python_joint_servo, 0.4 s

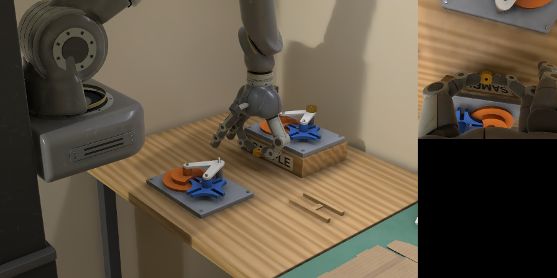R joints 9 49 21 108 -43 34 -71, 567 79 42, 0 0 -100, -15 99 0, 22, tips 0 -25 158, 30 110 168, 0 20 160, -30 112 167. Torso joints 831. Base. Camera -360 -906 674, 57 72 -41, 78 -62 -1
arm.servo_j([0.155, 0.849, 0.373, 1.889, -0.742, 0.591, -1.248])
arm.gripper.move(0.022)
arm.move_thumb(0.000, -0.025, 0.158)
arm.move_index(0.030, 0.110, 0.168)
arm.move_middle(0.000, 0.020, 0.160)
arm.move_ring(-0.030, 0.112, 0.167)
torso.move(0.831)
base.move(0.000, 0.000, 0.000)

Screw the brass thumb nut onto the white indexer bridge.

arm.servo_j([0.177, 0.798, 0.402, 1.906, -0.727, 0.637, -1.282])
arm.gripper.move(0.007)
arm.move_thumb(0.000, -0.023, 0.157)
arm.move_index(0.030, 0.110, 0.169)
arm.move_middle(0.000, 0.015, 0.158)
